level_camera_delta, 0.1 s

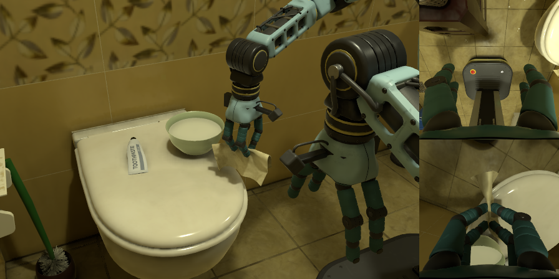R 76 538 816, -1 100 -1, -63 -1 -77, 0, tips 18 -7 132, 19 9 132, -19 7 132, -19 -8 132. L 167 397 431, 0 100 0, -41 0 91, 112, tips 19 66 131, 19 -66 131, -19 -66 131, -19 66 131. Camera 629, 0 54 84, 100 0 0

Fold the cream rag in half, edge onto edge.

R523502510503525496500t500514494i500480491m500480490r500519490 L500500500500500500500
